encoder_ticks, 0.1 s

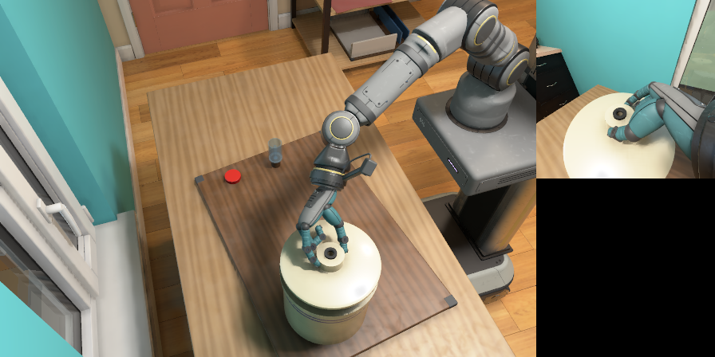R joints -20 38 1 75 63 32 -20, 590 336 1021, -15 71 -69, 98 20 -1, 27, tips 13 11 104, 13 65 105, 5 38 53. Torso joints 530. Base. Camera 770 701 1742, -14 -61 -78, -96 28 -5
1819,2483,2058,2905,2765,2409,1820,27,13,11,104,13,65,105,5,38,53,530,0,0,2048

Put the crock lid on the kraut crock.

1820,2480,2057,2906,2765,2410,1821,12,17,36,99,16,39,98,5,38,53,530,0,0,2048
